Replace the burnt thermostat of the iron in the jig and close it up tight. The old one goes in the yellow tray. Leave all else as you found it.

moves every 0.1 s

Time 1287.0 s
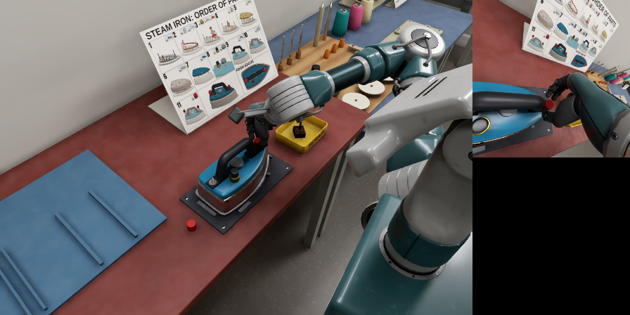C547 R514651408500600500465500594027t515526624i524567625m506568625r490540566l479539560e597601422

R500500498500481500500
R500500498500481500500
R500500499500481501500
R500499499500481501500
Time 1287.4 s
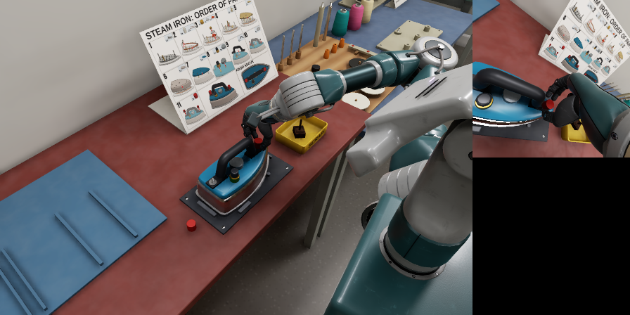C547 R514651408500600500439500579027t515526624i524567625m506568625r490540566l478539560e606607420

R500499498500481500500
R500499498500481500500
R500499499500481500500
R500499499500481500500
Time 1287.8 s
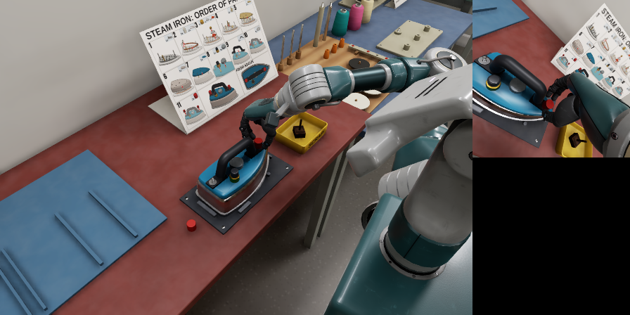C547 R514651408501600500419500559027t515526624i524567625m506568625r490540566l478539560e612612418

R500499499500481500500
R501500498500486501500
hold
R500500499500499500500
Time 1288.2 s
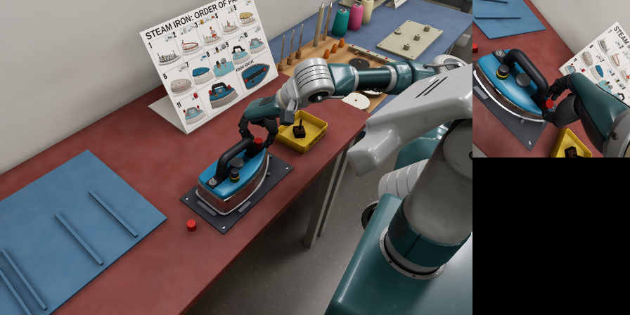C547 R514651408500600500409500542027t515526624i524567625m506568625r490540566l478539560e616615416

hold
Ri500501500
Rt500504500i500497500m500495500
hold
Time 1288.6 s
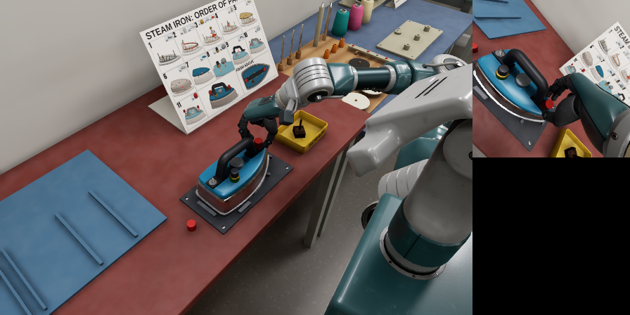C547 R513651408500600500409500542025t515527624i524567625m506567625r490540566l478539560e616615416

Rt500504500i500496500m500495500
R500499498t500499500i500496500m500495500
Rm500495500
Ri500496500m500495500
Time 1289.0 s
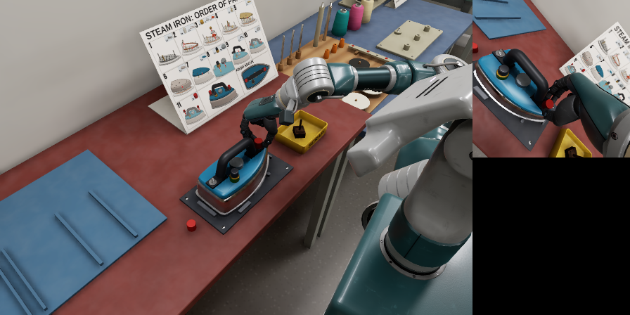C547 R514651408500600500409500542018t515528624i524562625m506560625r490540566l478539560e616615417

Ri500496500m500495500
Ri500496500m500499500
R501499499500505500500i500496500
R501499499500512500500t500504500i499500500m500497499
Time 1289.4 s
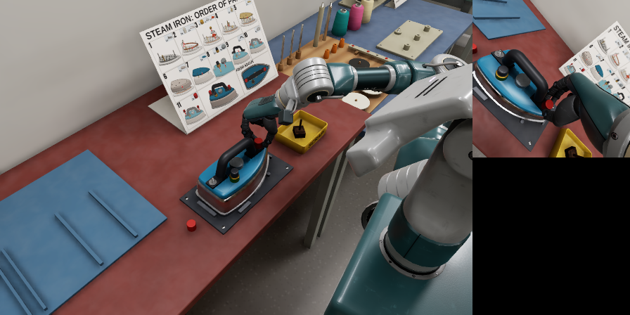C547 R513651408500600500410500544016t515527624i524559626m506558626r490540566l478539560e615615417

R500500499500517500500t500508498i499498499m500495498r500500498l500501498
R500500499500519500500t501512497i498496498m500493497r500500497l501500497
R501499498500520500500l501501497e488488504
R501499499500519500500i499495498m499493497r500500497l501501497
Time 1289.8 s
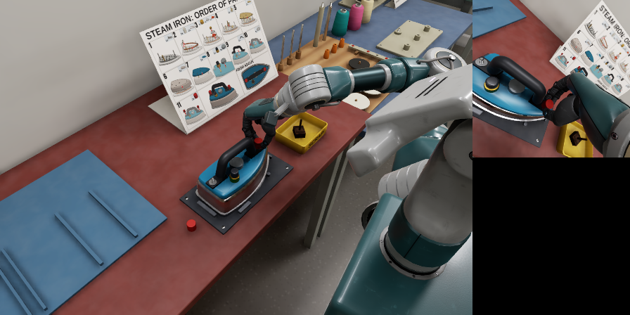C547 R514651408500600500426500567014t515529624i523559625m507557626r490540563l479539557e611611419

R501499499500519500500t501511497m499492497r500500497
R501499498501519500500m499493497r500500497l500500498
R500499498501519499500r500500497l500500498
R500499498500519499500l500500498
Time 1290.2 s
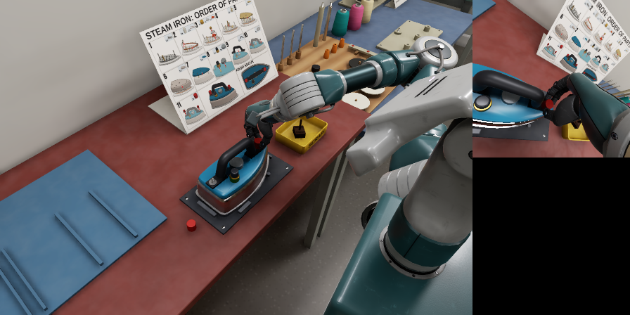C547 R514651408500600500448500585013t515530624i523559625m506557626r490540560l479540554e603605421

R500499498500519500500i499495499r500501497l500501498
R501499498500519500500e482487502
R500499498500519500500t501512497i499494498m500493497l500501498
R500499499500519500500t501511497r499501499
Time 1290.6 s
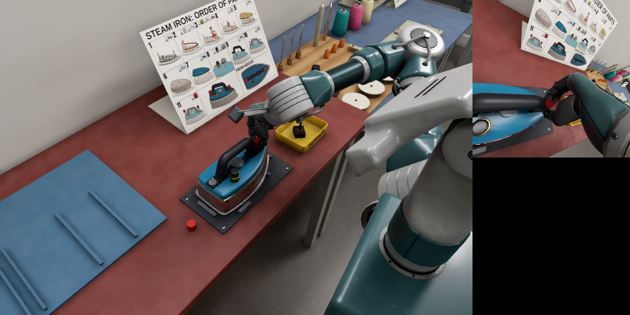C547 R514651408500600500474500597013t515530624i523559625m506557626r490541557l479541552e594600422

R500499499500519499500
R500499498500519499500t501513497m500492497r499501499
R500499498500514500500t501511497i499496498m500494497r500501499
Ri499495499m500493497
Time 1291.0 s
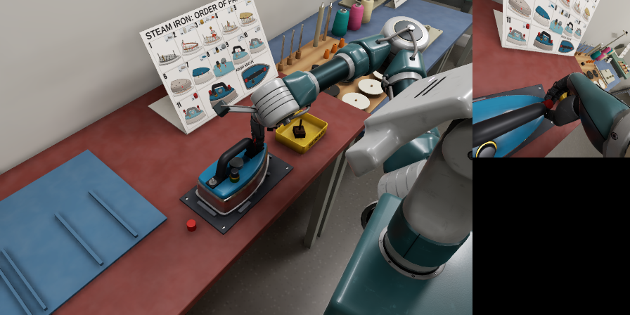C547 R514651408500600500500500600013t514530624i523558625m506557626r490542556l478542551e586596422

R500499499500501500500t502513496i499494498m499492496
Rt501511497i499495498
Rt501510498i500496499m499493497
Rt501505499i500498500m500497499
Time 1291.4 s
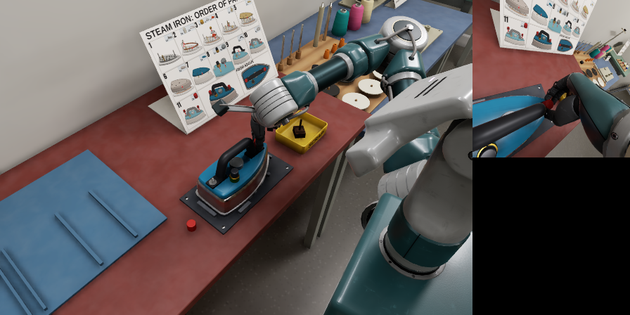C547 R514651408500600500501500600013t515529624i524558625m506557626r490543556l478542551e586596422

Rt500501500i500500501m501500500
Rt500499500i499501500m501501500
Rt500499500i500502500m500502500
Rt500498500i500503500m500502500
Rt500497500i500504500m500503500
Rt500495500i500507500m500509500r500498503l501498502
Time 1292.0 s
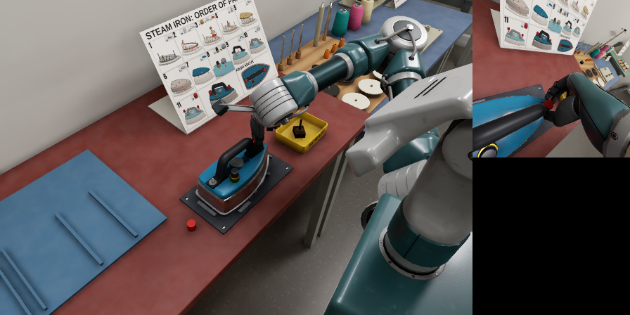C547 R514651408500600500501500600020t514526624i524562626m506560626r490543556l478542551e586596422

Rt500497500r500498506l500498505
Rt501500500r500499505l500499504
Rt501502500r500500503l500501504
R500500498500495500500r500500502l501500504
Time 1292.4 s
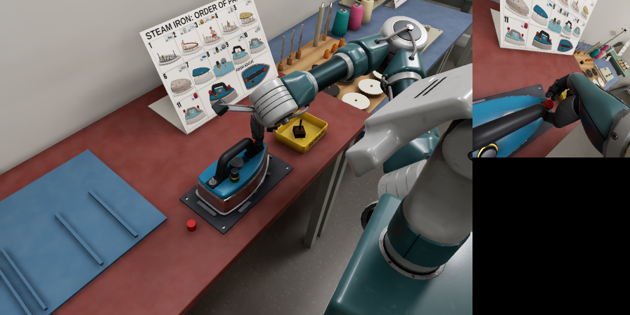C547 R514651408500600500501500600029t515524624i524568626m506568626r490541561l478540556e586596422

R500499498500488500500m500500499r500500502
R500499499500483500500t500501500r500500502l500499502
R501499499500481500500r500500502
R500499499500481500500r500500502e524509497
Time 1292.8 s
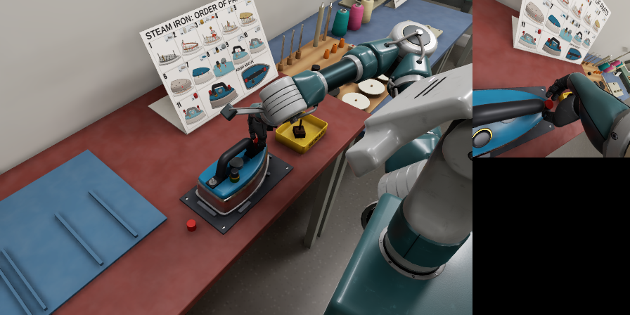C547 R514651408500600499478501598027t515526624i524568626m506568625r490541564l479539559e593600422

R500499499501481500500
R500499498501481501500r500500501
R500500499500481501500
R500500499500481500500
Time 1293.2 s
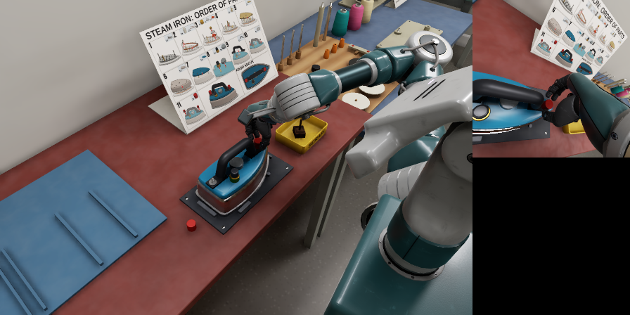C547 R514651408500600500451500587027t515526624i524568626m506568625r490541566l479539559e602604421

R500500498500481500500
R500500498500481500500
R500500499500481500500
R500499499500481501500
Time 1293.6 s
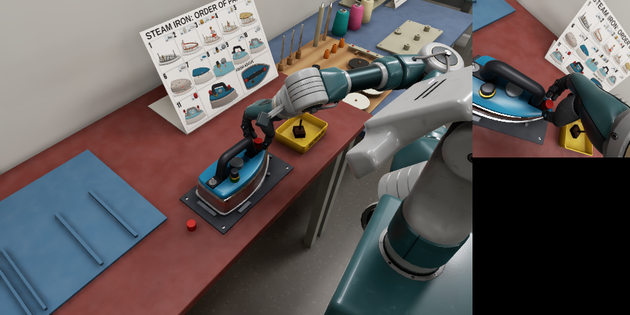C547 R514651408501600500428500570027t515526624i524568626m506568625r490541566l479539559e609610419

R500499498500482501500
R500500498500482500500
R500500498500481500500
R500500498500486500500
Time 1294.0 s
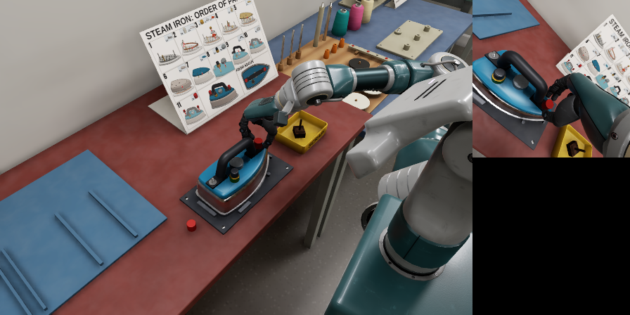C547 R514651408500600500412500547027t515526624i524568626m506568625r490541566l479539559e615614417

R500499499500494500500
R500499499
hold
Rt500501500i500498500
Rt500505500i500494500m500495500
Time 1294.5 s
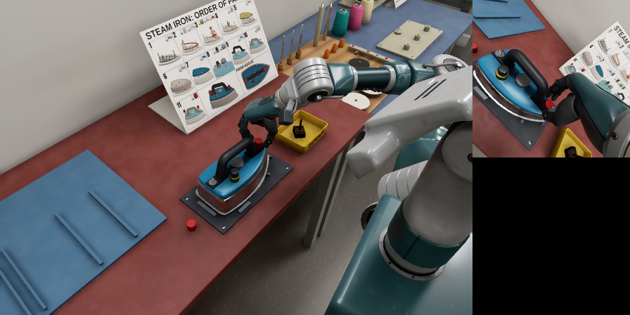C547 R514651408500600500409500542027t515526624i524567626m506568625r490541566l479539559e616615417

Rt500505500i500494500
Rt500505500i500493499m500495500
Rt500499500i500493500m500495500
Rt500499500i500494500m500495500
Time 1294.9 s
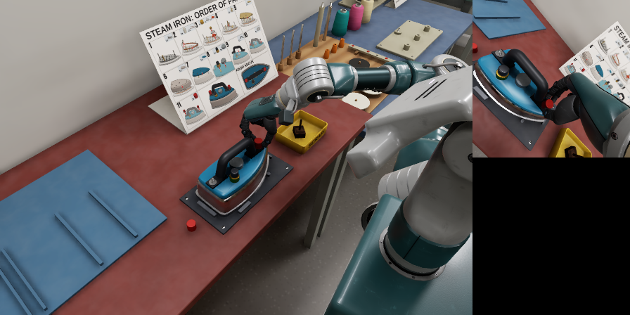C547 R514651408500600500409500542017t515529625i524560626m506562625r490541566l479539559e616615417

Ri500500499m500495500
R501500498500505500500m500495500
R501500499500512500500m500498500
R500500499500517500500t501511498i499493499m500497498r500500499
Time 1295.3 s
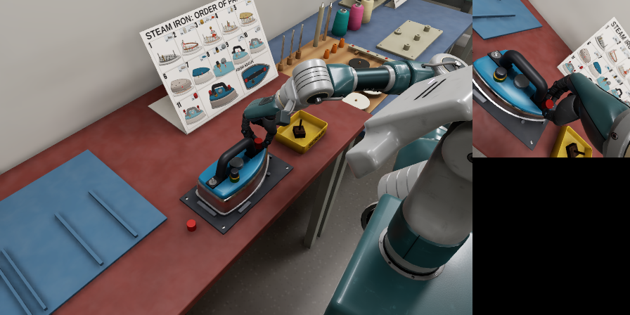C547 R514651408500600500413500550016t515528625i524560625m506558626r490541566l479539559e614614417

R500499499500519500500t502519494i498488497m499493495r500500497l501500498e490489504
R500499498500520500500m499493496
R500499499500519500500t502516495r500500497l501501497
R501499499500519500500t503517495r500500497
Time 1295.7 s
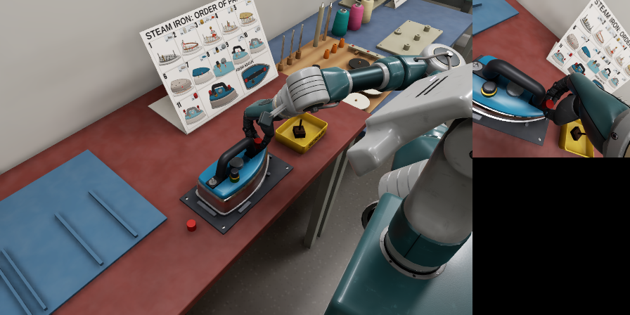C547 R514651408500600499431500573012t514531624i524558625m506557624r490540563l479539557e609609419

R501499499501519500500t503516495l500500498
R500499499501519499500r500500497l500500498
R500499499500519499500m500495498l500500498e481485503
R501499499500519500500
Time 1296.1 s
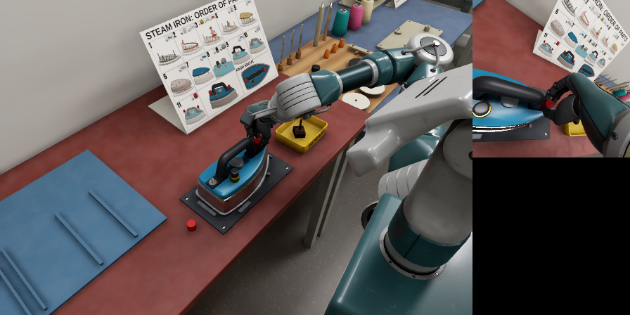C547 R514651408500600500455500589012t514530624i524557625m506557624r490540559l479540554e601604421

R501498499500519500500t503518494i497490496m500494497r500501498l500501498
R500499499500519499500t503516495i498490497m500495498r500501498
R500499499500519499500l500501498
R501499498500519500500t503517495r500501498
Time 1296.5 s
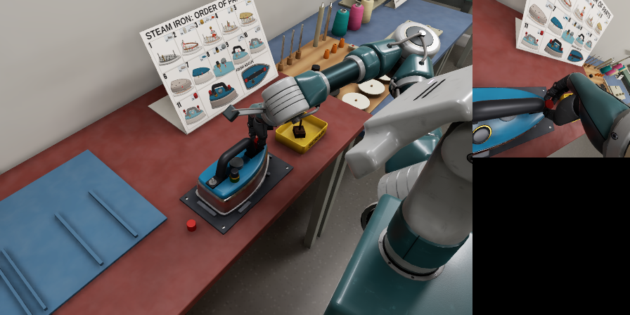C547 R514651408500600500482500598012t514530624i525557626m506557625r490541557l479541552e592599422

R501499498500519500500t504520494i497489496m500493497l500501499
R500499499500514500500t503517495i497490496m500494498r499501499
R500499499t503516495m500495498r499501500
Rt503517495
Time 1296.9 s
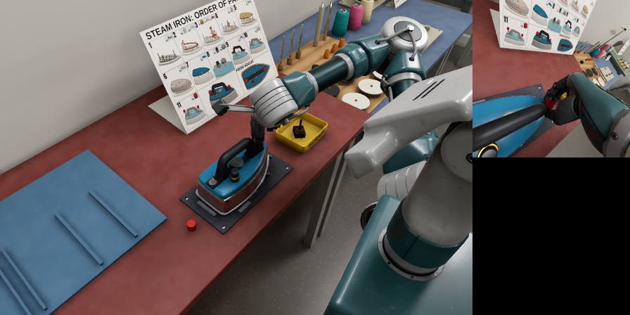C547 R514651408500600500501500600011t514531624i524557626m506557625r490542556l478542551e586596422

Rt503516495
Rt503515495
Rt502507498i499495498m500498499
Rt500501500i500501500m500501500
Rt500499500
Rt500499500i500502500m500502500
Rt500498500i500502500m500502500
Rt500497500i500503500m500504500
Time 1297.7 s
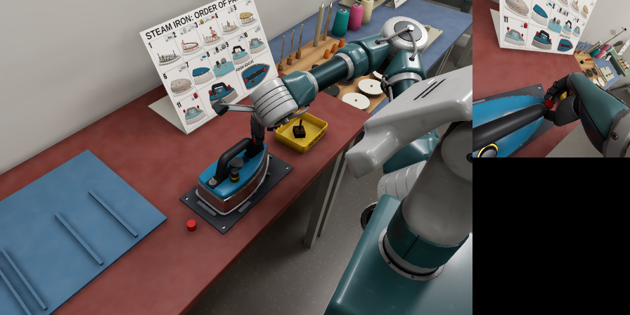C547 R514651408500600499501501600017t514527625i525560626m506559625r490543556l478542551e586596422

Rt501494500i499509500m500509500r500499504l500499501
Rt501497500i499507500l501498505
Rt501500500r501497504l500499504
Rt500502500r500499505l501498504
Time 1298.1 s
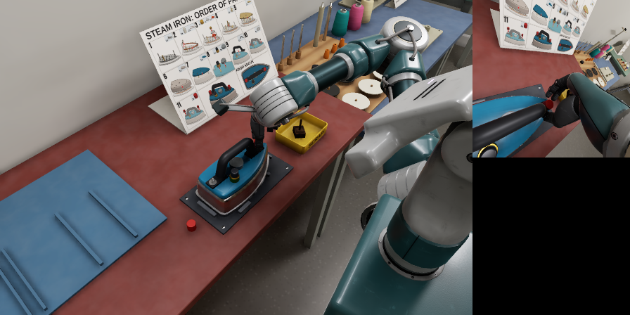C547 R514651408500600499501501600029t515524625i524568626m506568625r490540561l478540555e586596422

R500500498501496500500r500499505l501498503
R500500498501488500500r500501503l501499503
R500499499500482500500r500500502e520506499
R500499499500481500500l500500501
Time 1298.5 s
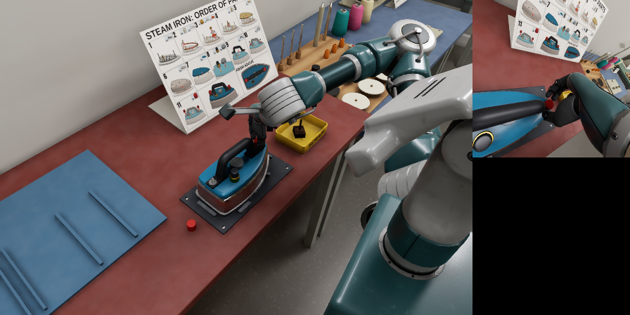C547 R514651408500600500482500598028t515525625i524568626m506568625r490540565l479539558e590598422

R500500498500481500500r500500501l500500501
R500500498500481500500
R500499499500481500500
R500499499500481500500
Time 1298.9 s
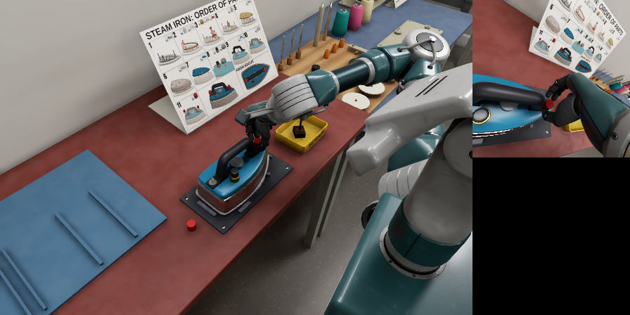C547 R514651408501600500455500589028t515525625i524568626m506568625r490540566l479539559e599602421

R500499498500481500500
R500499498500481501500
R500500498500481501500
R500500498500482500500
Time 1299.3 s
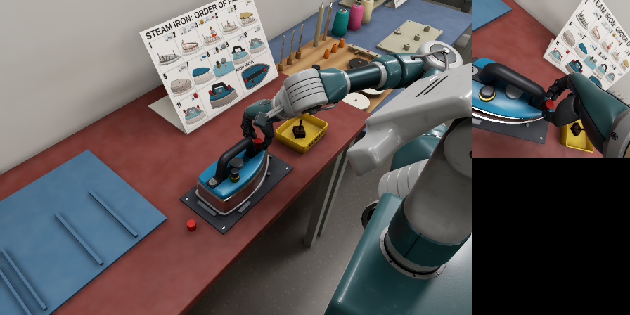C547 R514651408500600500431500573028t515525625i524568626m506568625r490540566l479539559e607608420

R500499499500482500500
R500499499500481500500
R500500499500481501500
R500500499500481501500
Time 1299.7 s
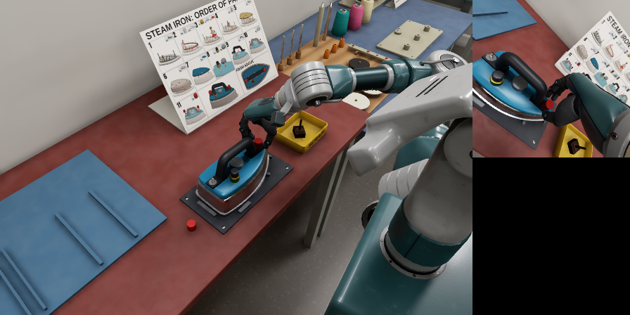C547 R513651408500600500414500551028t515525625i524568626m506568625r490540566l479539559e614613417

R501499498500486500500
R500499498
hold
R500500499
Rt500502500i500498500
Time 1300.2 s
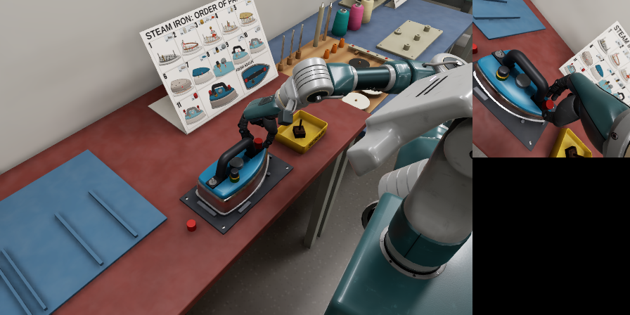C547 R513651408500600500410500543028t515525625i524568626m506568625r490540566l479539559e615614417

Rt500506500i500493500m500495500
hold
Rt500505499i500493499m500495500
Rt500500499i500493499m500495500
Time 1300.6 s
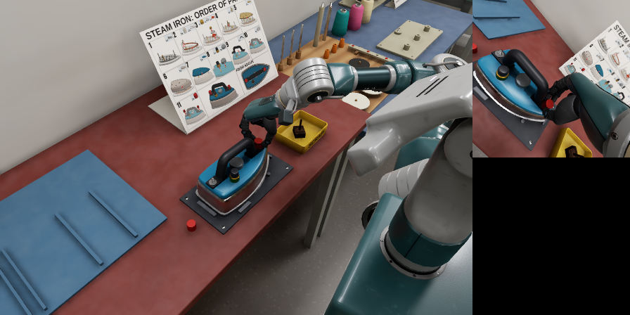C547 R514651408500600500410500543017t515529625i524560626m506563625r490540566l479539559e616614417

Ri500494500m500495500
Ri499500500m500495500
R500499498500505500500m500495500
R501499498500512500500t501506499i499495499m500498499
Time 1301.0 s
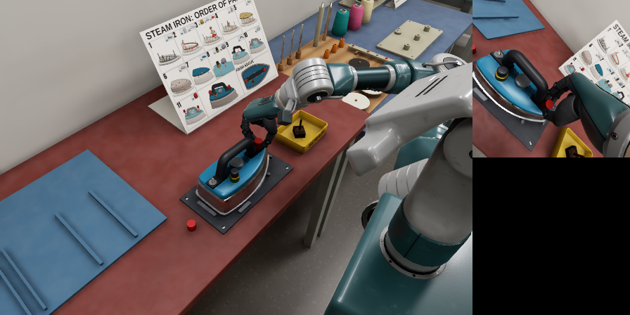C547 R513651408500600500411500546016t515528624i523559626m506559626r490540566l479539559e615614417

R501499499501517500500t501514497i499490497m500495497r500500497l500501498
R501500499501519500500t502518495i499489496m499492495l501500497
R500500499500519500500t502515495m499493496r500500497l501500497
R501499499500519500500t503516496i498490497m499492497r500500497l501500498e487487504
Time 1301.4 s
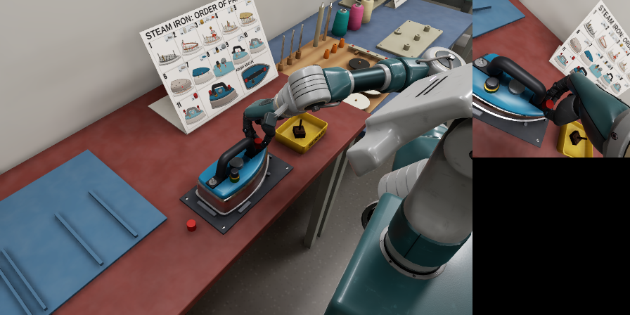C547 R514651408500600500426500568011t514531624i525556625m506557624r490540563l479539556e610611419

R501499499500519500500t503516495i497490497m500493497r500500497l500500498
R501499499500519499500r500500497l500500498
R501500499500519499500
R500500499501519500500t503517495i497488496r500501497l500501498
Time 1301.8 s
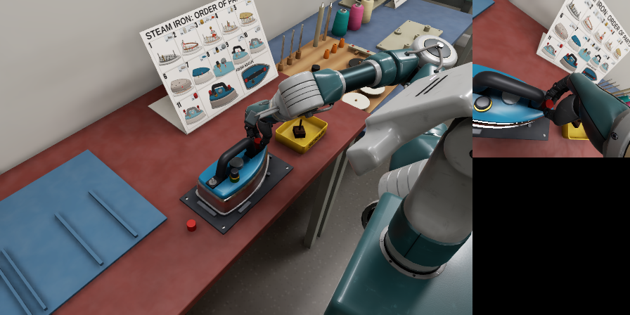C547 R514651408500600500449500586011t514531624i524557626m506557625r490540560l479539554e603605421

R500499499500519500500
R500499499500519499500
R500500498500519499500t504518494i497488495r499501498l500501499e480486501
R501499498500519500500t504519494m500493497l500501499
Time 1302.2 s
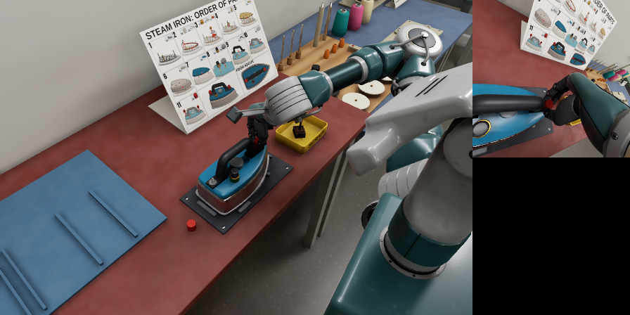C547 R514651408500600500475500597011t514530624i524556626m506557624r490541557l479540552e594599422

R501499499500519500500t504520493i497488495r500501499
R501499499500519499500t504521492i497486494m500492496r500502499l500501499
R500499498500514499500t504522492
R500499499500506500500
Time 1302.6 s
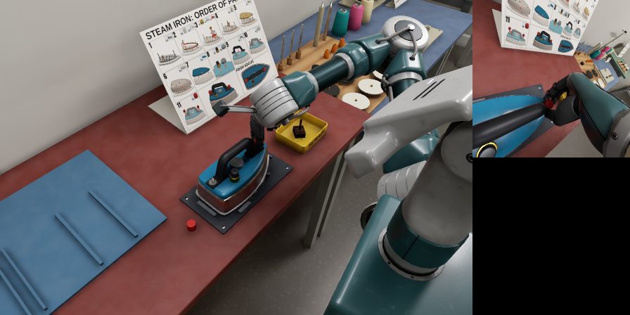C547 R514651408501600500501500600011t514531624i525556626m507557625r490543556l478542551e586596422

Rm499491496
hold
Rt505521493m499492496
Rt503510497i498494498m500496498
Rt500499500i500501500m501500500
Ri500501500m500501500
R500499498t500499500i500502500m500502500
Rt500499500i500502500m500503500
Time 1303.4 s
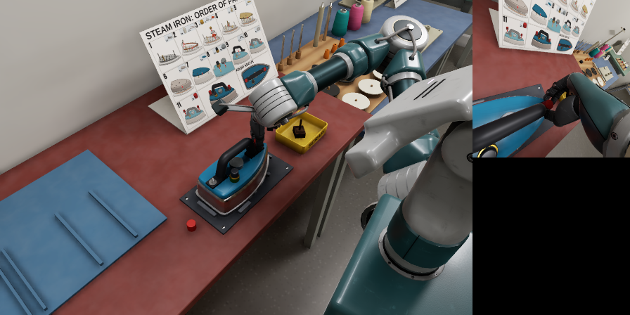C547 R514651408500600500502500600015t514528624i526558626m506559625r490543556l478542551e586596422

Rt500497500i500503500m500504500
Rt501494500i499511499m500509500r500499502l500499501
Rt501496500i499509499r500498506l501498505
Rt501500500i499506500r500498504l500498504
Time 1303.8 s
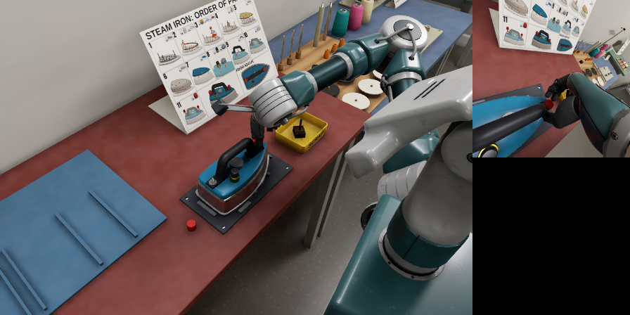C547 R514651408500600500502500600029t514523624i525567625m507567625r490542560l478540554e586596422

Rr500498506l501498504
R500500499500495500500i499500500r500499505l500499504
R500500499500488500500t500501500
R501499498500483500500r500500502l500500503
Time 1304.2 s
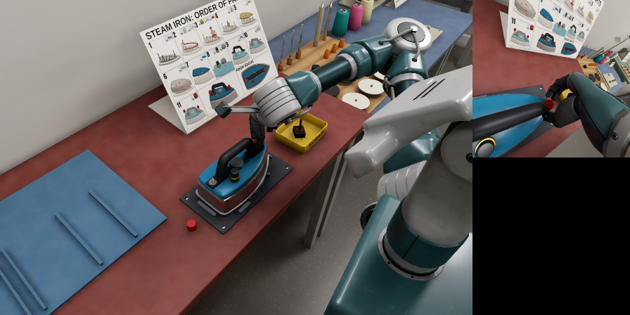C547 R514651408501600500490500600028t515525624i524567625m507568625r490540565l478539558e588597422

R501499498501481500500r500500501
R500499498501480500500
R500499499500481500500
R500500499500481500500
